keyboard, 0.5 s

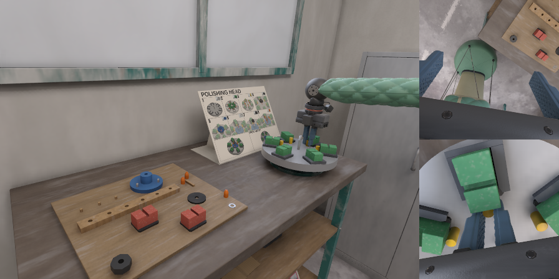R 409 315 906, 0 100 0, 63 0 -78, 13. L -283 -130 251, 0 100 0, 46 0 89, 110. Camera 401, 1 33 94, 100 -4 0

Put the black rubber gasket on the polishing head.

R> r23 s1 z13
